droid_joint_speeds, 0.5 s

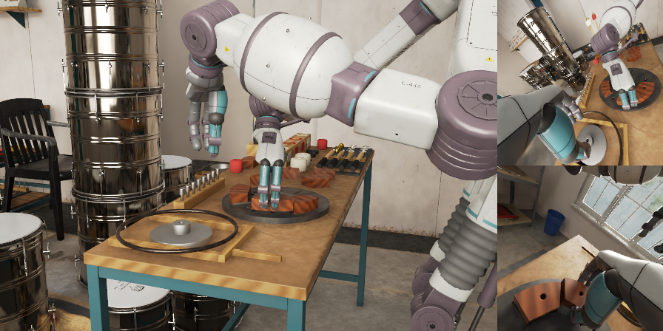R joints 60 19 -82 99 67 -56 -31, 446 198 55, 0 0 -100, -22 98 0, 46, tips 21 26 153, 30 91 154, 6 92 154. L joints 10 47 10 115 73 -81 -35, 520 401 215, 0 0 -100, -64 76 0, 50, tips 21 -23 153, 29 -93 154, 6 -93 154. Torso joints 540. Camera 103 1283 390, 34 -91 -22, -94 -35 1

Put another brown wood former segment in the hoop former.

[-0.01, 0.00, 0.00, -0.02, 0.00, 0.01, -0.02, 0.74, 0.000, 0.000, 0.000, 0.000, 0.000, 0.000, 0.000, 0.000, 0.000, 0.00, 0.00, 0.00, 0.00, 0.00, 0.00, 0.00, 0.58, 0.000, 0.000, 0.000, 0.000, 0.000, 0.000, 0.000, 0.000, 0.000, 0.000]
